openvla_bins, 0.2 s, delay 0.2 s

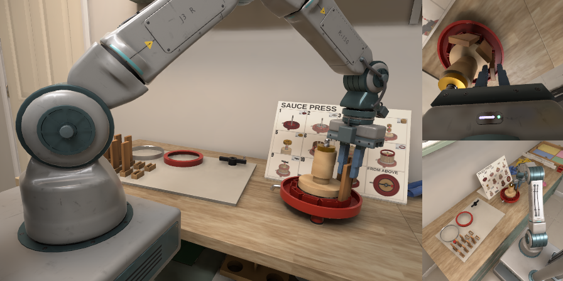R 338 75 617, -4 97 24, 52 23 -82, 20. Base. Camera 344, 4 -97 -24

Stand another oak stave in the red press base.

126 107 124 128 126 128 47 128 128 128
